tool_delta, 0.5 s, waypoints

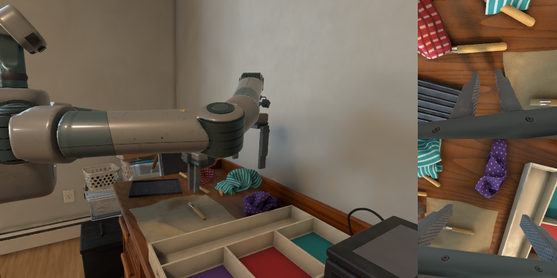R 138 221 809, 0 100 0, 52 0 -85, 128. L -57 395 974, 0 100 0, 62 0 -79, 30. Base. Camera 423, 0 18 98, 100 -2 0

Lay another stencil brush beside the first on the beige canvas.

R500500500 L502500515500500500500
